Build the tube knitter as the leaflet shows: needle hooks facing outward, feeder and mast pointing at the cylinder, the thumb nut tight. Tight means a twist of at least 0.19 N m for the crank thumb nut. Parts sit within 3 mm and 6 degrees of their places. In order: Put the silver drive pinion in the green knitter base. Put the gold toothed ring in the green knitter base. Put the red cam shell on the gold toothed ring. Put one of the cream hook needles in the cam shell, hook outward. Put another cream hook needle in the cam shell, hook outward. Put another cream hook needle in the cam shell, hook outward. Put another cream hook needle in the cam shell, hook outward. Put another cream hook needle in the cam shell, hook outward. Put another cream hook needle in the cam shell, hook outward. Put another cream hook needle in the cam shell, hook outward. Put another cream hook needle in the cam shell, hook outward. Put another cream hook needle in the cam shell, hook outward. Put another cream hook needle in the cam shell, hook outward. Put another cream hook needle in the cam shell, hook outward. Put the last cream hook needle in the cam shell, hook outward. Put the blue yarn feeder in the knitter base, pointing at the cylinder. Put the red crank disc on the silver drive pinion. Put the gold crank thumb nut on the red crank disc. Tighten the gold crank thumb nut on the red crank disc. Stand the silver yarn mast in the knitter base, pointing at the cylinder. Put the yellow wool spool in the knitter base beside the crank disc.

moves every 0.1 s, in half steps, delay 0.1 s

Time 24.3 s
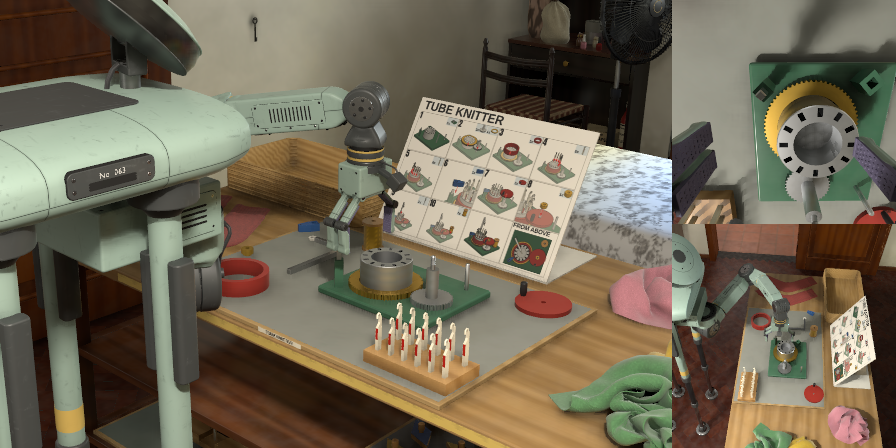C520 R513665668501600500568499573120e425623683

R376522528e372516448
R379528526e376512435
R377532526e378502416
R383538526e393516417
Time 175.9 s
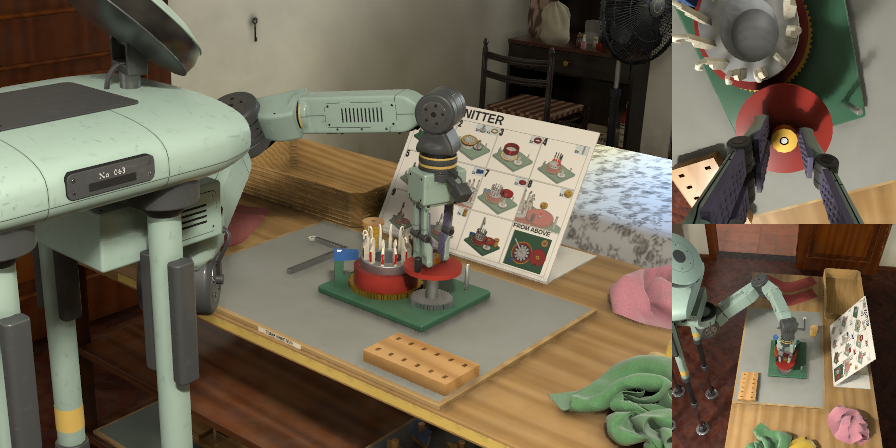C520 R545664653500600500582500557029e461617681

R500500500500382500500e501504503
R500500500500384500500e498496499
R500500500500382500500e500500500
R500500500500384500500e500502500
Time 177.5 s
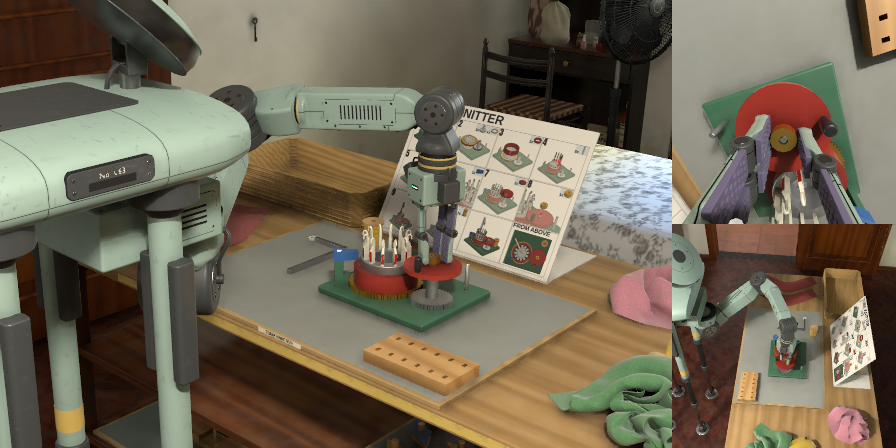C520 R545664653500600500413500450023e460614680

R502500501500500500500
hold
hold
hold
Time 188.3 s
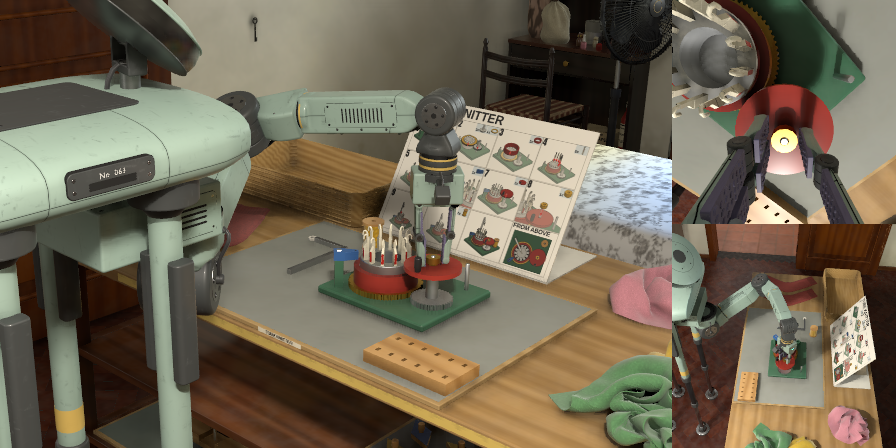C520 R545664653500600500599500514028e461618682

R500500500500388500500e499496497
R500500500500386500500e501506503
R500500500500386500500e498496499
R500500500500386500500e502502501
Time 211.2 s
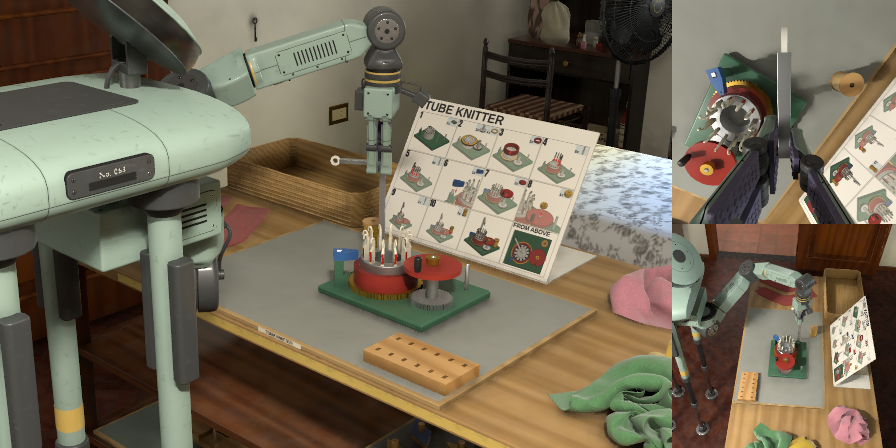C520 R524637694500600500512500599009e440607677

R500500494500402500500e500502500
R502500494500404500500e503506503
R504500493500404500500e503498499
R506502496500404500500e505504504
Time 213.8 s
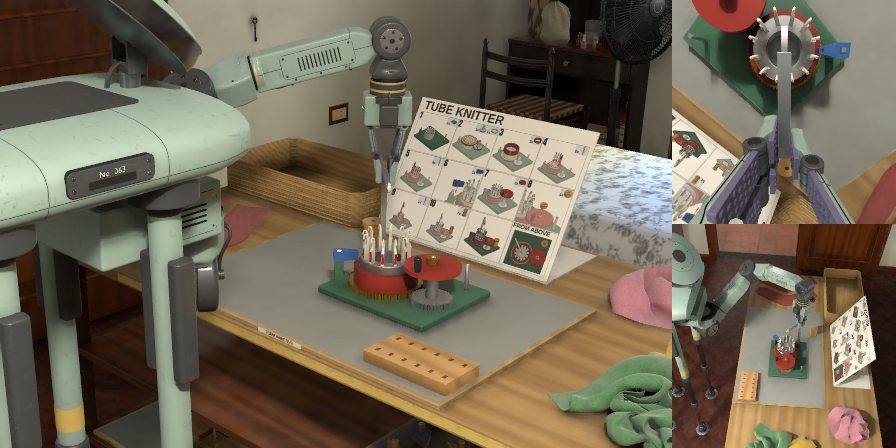C520 R526642692500600500400500496009e441607677

R500530500
R500520500500500500514
R500510500
hold
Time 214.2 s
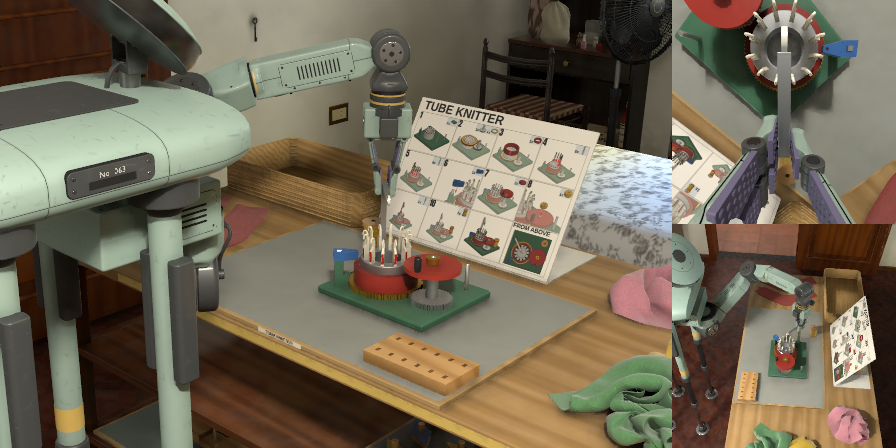C520 R526647692500600500400500496013e440609678

hold
hold
hold
R500470500
R499440502500504500500
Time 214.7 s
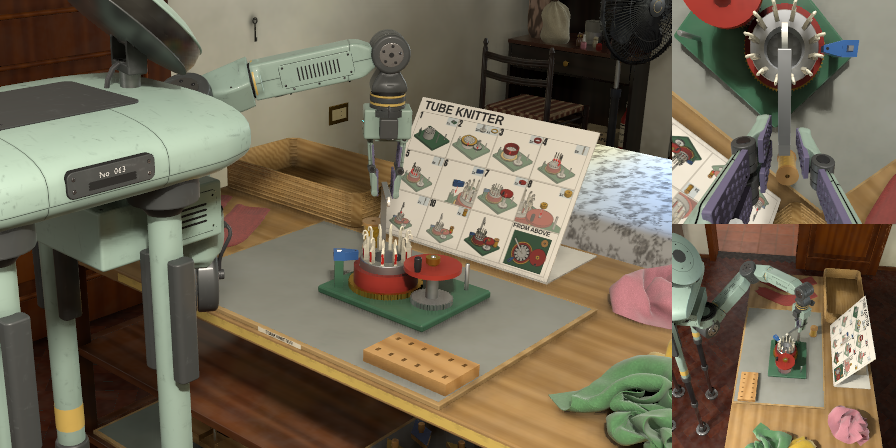C520 R526647692500600500400500496023e440609679

R499412508501524498500
R499410523500550500533
R495444558500574500500
R492496586500590500500
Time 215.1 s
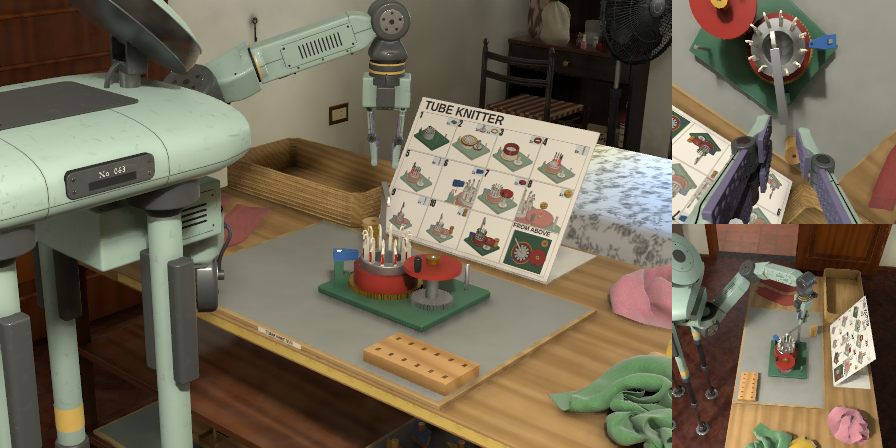C520 R525631695500600500401500514023e444605676

R491546594500596500500
R491574583502596501500
R491590575502600501500
R492598567502600501500
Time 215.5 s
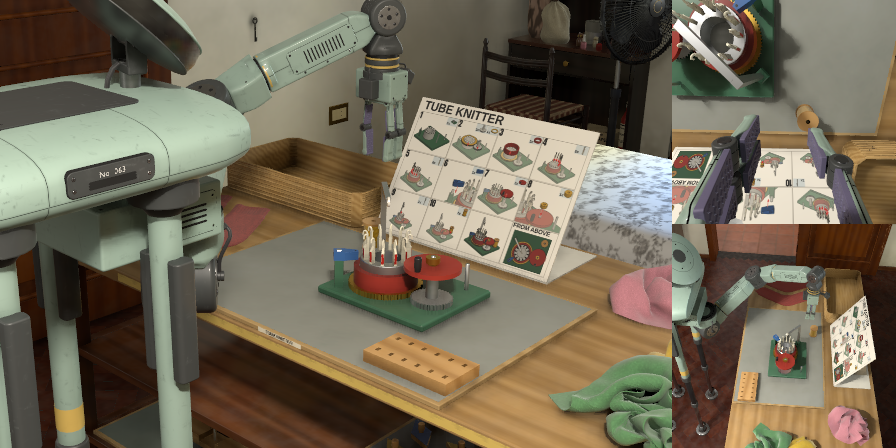C520 R524637712500600499432501573051e448614681

R496602554503598499500e487546519
R497604541503594499500e482546517
R497598528502574501500e482548515
R499586516500552500500
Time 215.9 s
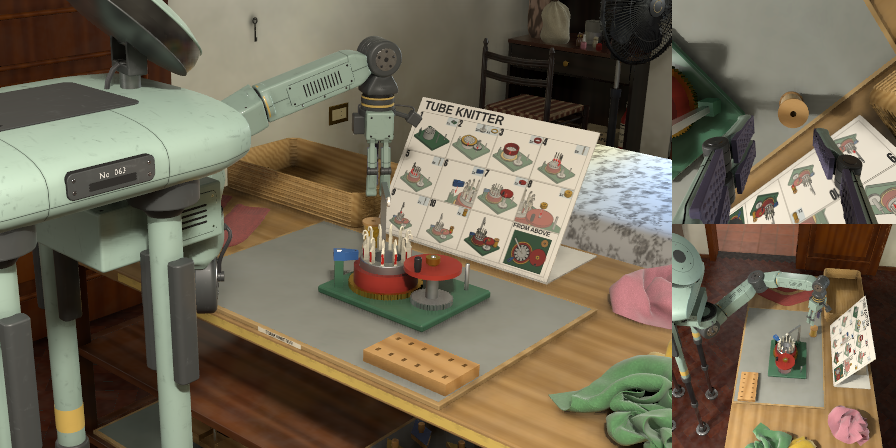C520 R523658724500600500497500600056e446625686

R500552506500528500500
R499516502
hold
hold
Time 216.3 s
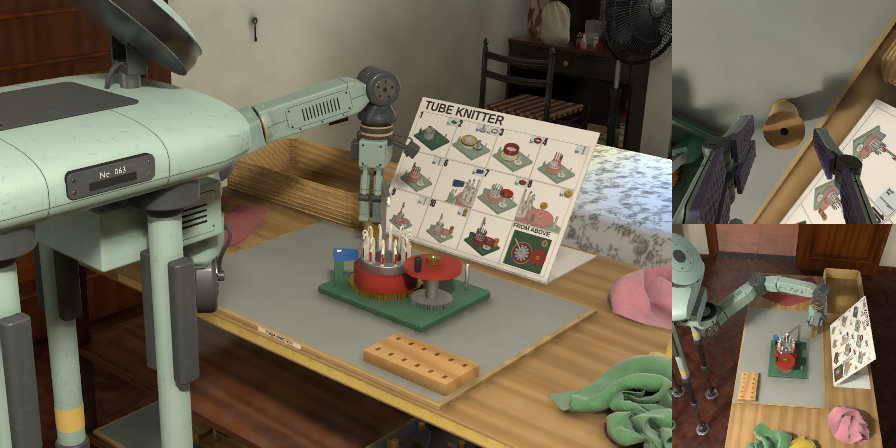C520 R522670726500600500522500598056e444632688

R500506500
R498514499
R498526499
R500532500
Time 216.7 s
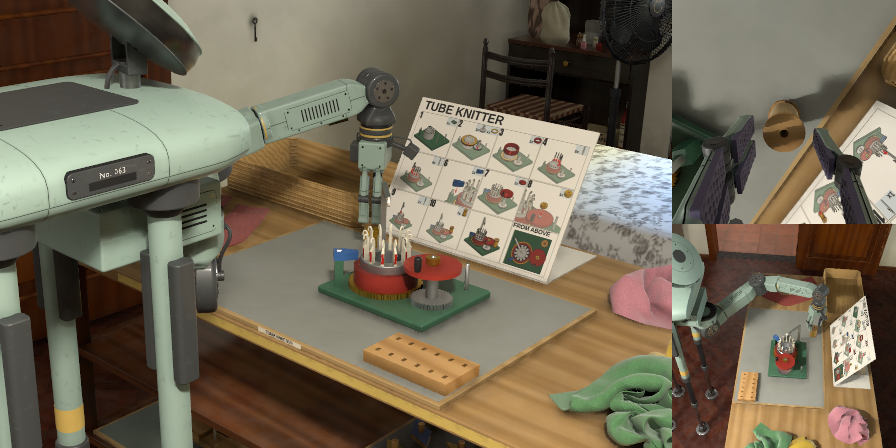C520 R522671726500600500522500598056e444632688

R500524500
hold
hold
R502498501501500498460
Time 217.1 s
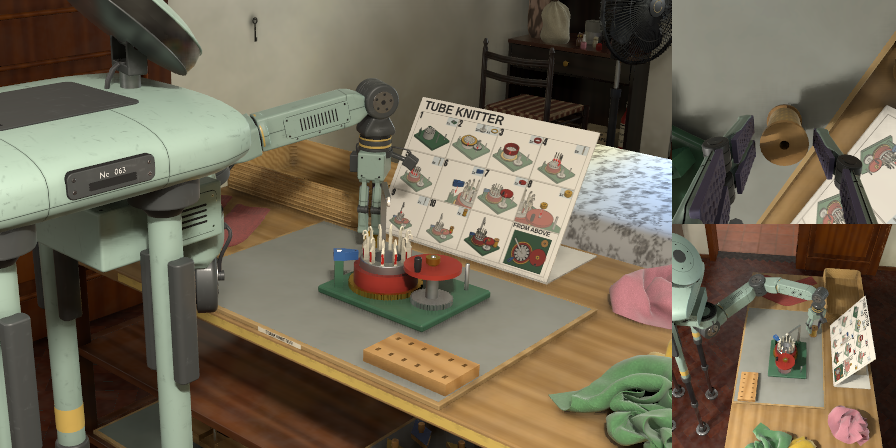C520 R522676726500600500522500598056e443635689

R502500501500500500460
R500500500500500500460
R500500500500500500460
R500500500500500500460
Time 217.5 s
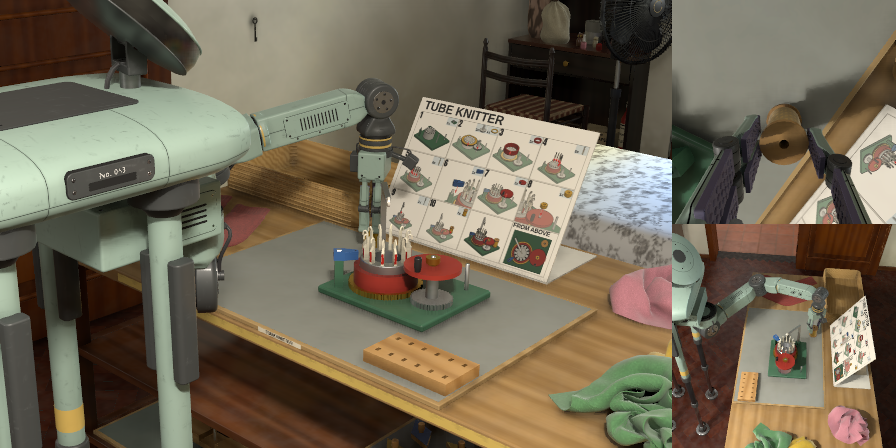C520 R522676727500600500522500598042e443635689

R500500500500500500490
R500500500500500500490
R500500500500500500490
hold
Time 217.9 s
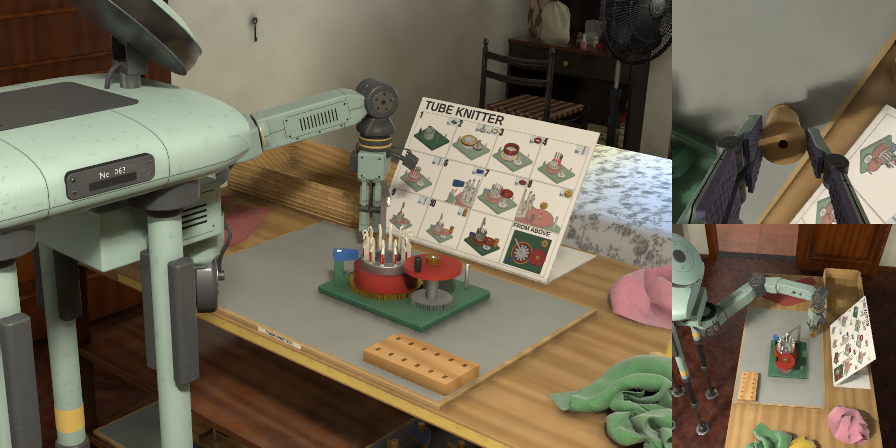C520 R522676727500600500522500598041e443635689

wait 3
R501462498500506500500
R505424491500516500500
R522404465500548500500
R542412440500578500500
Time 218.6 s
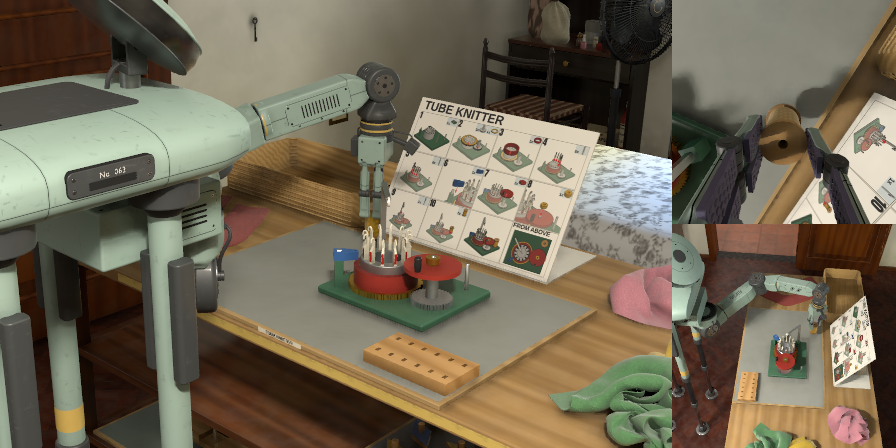C520 R523666725500600500531500595041e444631688

R557430418500594500500
R566450406500598500500e543464485
R568470399500596500500e545468486
R572480395500596500500
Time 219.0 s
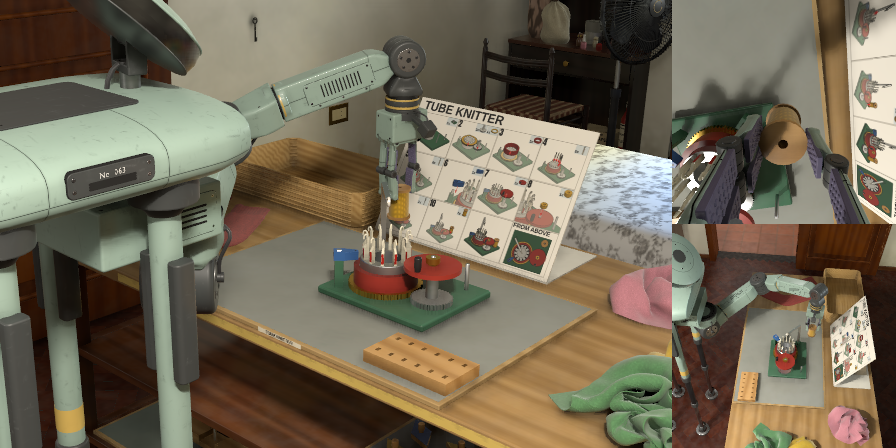C520 R535652707500600500585500553041e452623685

R574492394498596499500
R574500394498598499500
R573510392500598500500
R568518399500592500500
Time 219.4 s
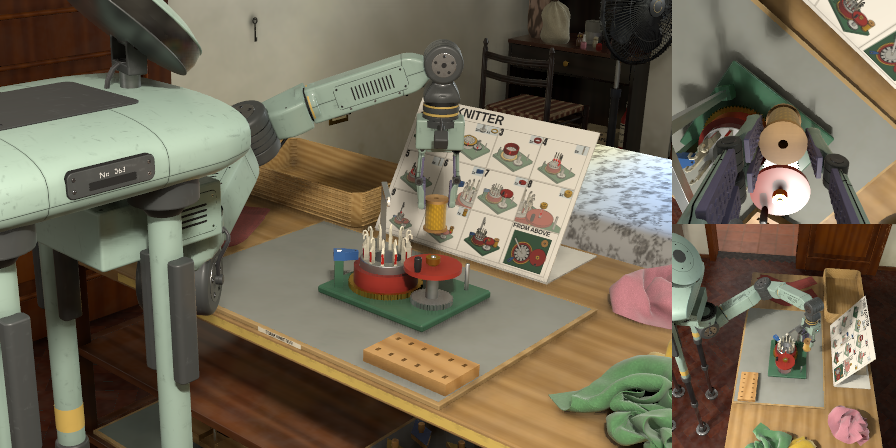C520 R551651684500600500599500484041e465622683

R558528416500568500500e555512487
R542534438500540500500e534496486
R522524467498518499500e511490491
R505508491
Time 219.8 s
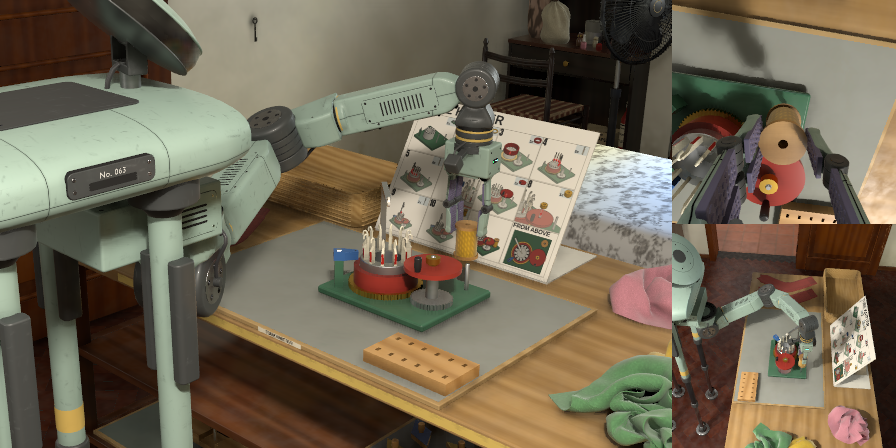C520 R562657667499600501582501443041e477623679

R499500502
hold
hold
R500504500
R502510501
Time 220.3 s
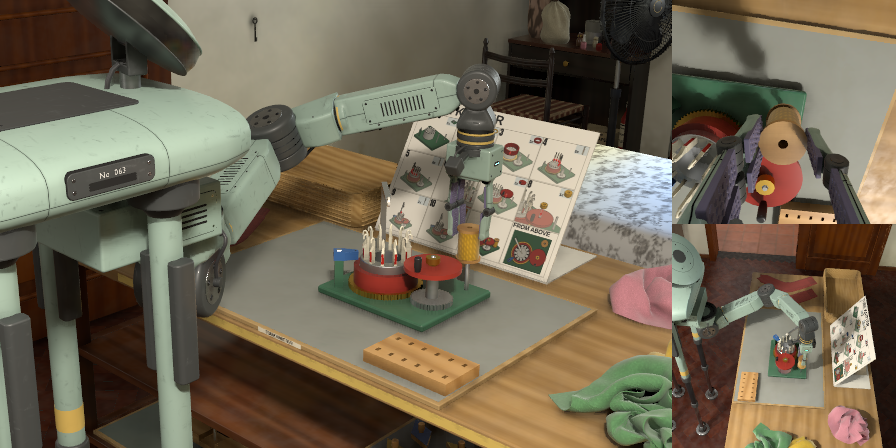C520 R562657667500600500582500443041e477622679

R502512501
R500510500
R499508502
R499508502
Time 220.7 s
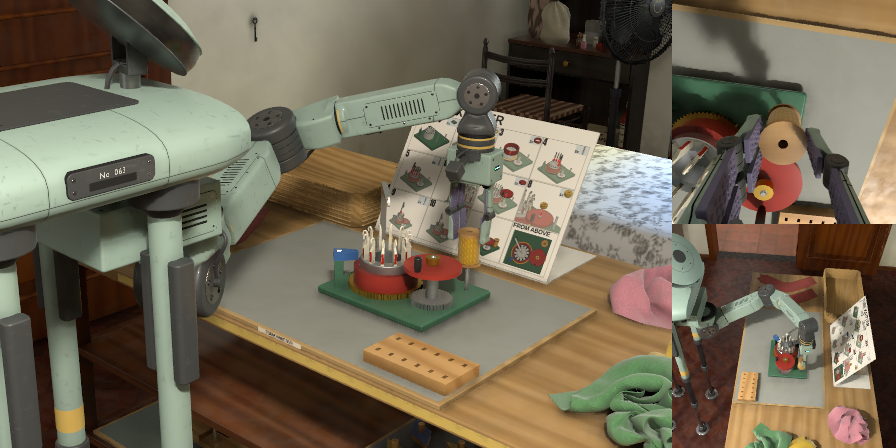C520 R563659667500600500582500443041e477623680

hold
hold
hold
R500518500
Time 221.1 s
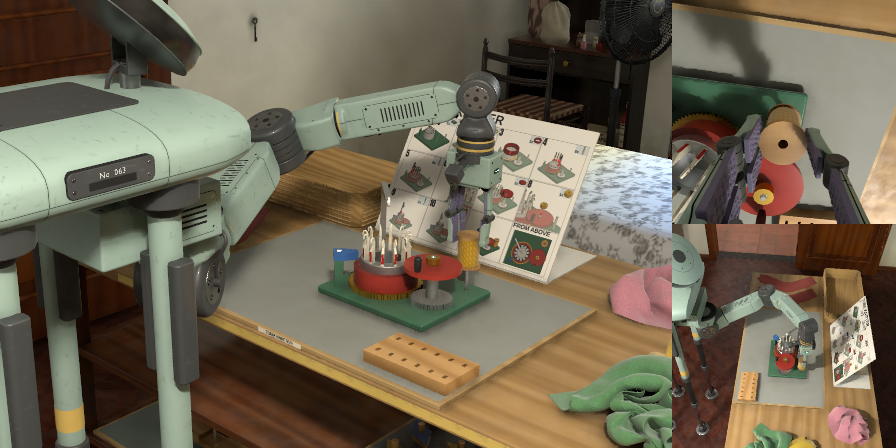C520 R562660667500600500582500443041e476624680

R500538500
R500548500
R500544500
R500534500
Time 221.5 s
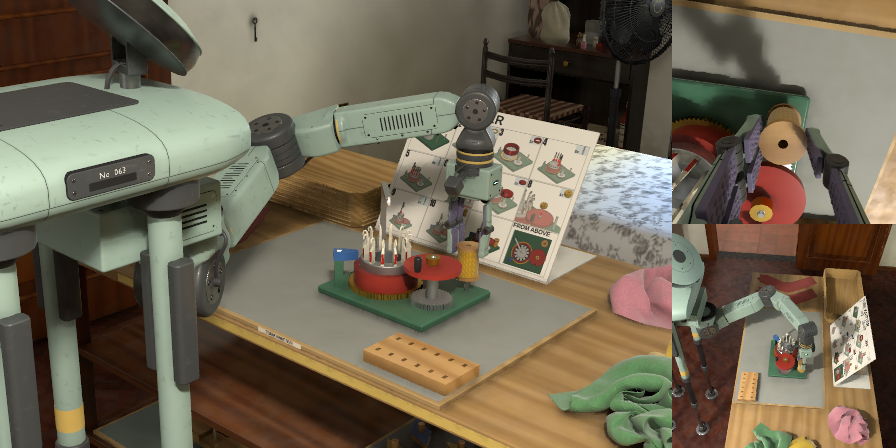C520 R563667667500600500582500443041e476627681

R500520500500500500515
R500508500500500500511
hold
hold
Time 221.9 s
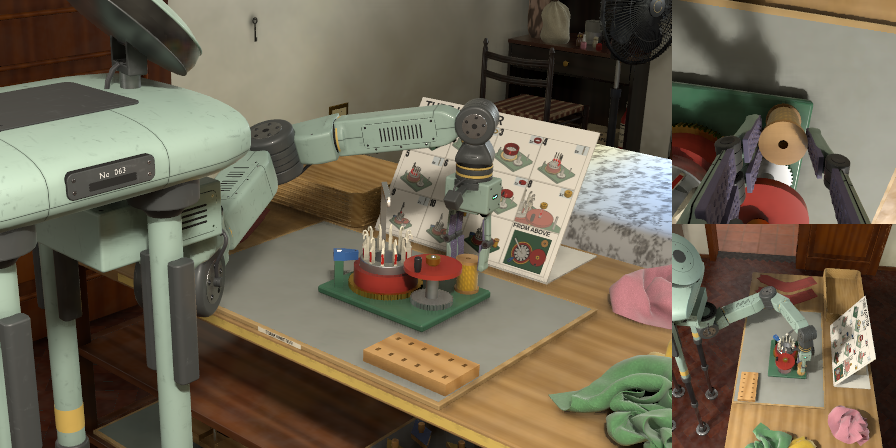C520 R563672667500600500582500443045e475630682

hold
hold
R500474500
R499444497
